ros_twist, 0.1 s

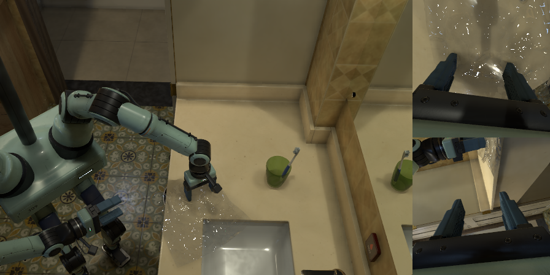R 260 82 845, 9 99 -10, -1 -10 -99, 60. L 380 335 796, 0 0 -100, -29 -96 0, 78. Camera 918 -158 1961, -46 45 -77, 69 73 1

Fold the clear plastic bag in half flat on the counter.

right_twist: {linear: {x: 0.000, y: 0.000, z: 0.000}, angular: {x: 0.00, y: 0.00, z: 0.00}}
right_gripper: {position: 0.060}
left_twist: {linear: {x: 0.002, y: -0.030, z: 0.000}, angular: {x: 0.00, y: 0.02, z: 0.26}}
left_gripper: {position: 0.079}
